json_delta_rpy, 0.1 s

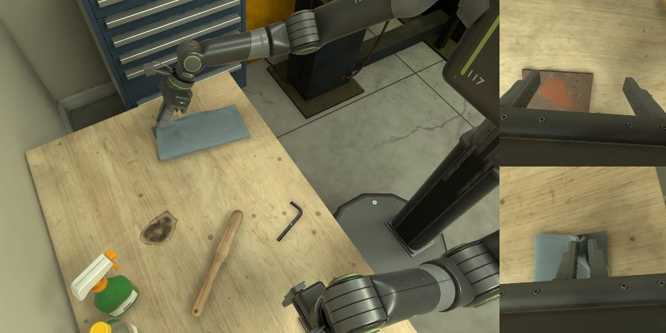R 670 -516 58, 57 5 -82, -11 -98 -14, 14. L 641 140 172, 16 -4 -99, 0 -100 4, 110. Camera 773 162 892, -25 -44 -86, -87 49 0

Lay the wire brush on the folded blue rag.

{"right": {"position": {"x": 0.7, "y": 21.3, "z": 5.0}, "rotation": {"roll": -0.9, "pitch": 1.2, "yaw": 2.9}, "grip": 0.49}, "left": {"position": {"x": 0.0, "y": 0.3, "z": -0.1}}}
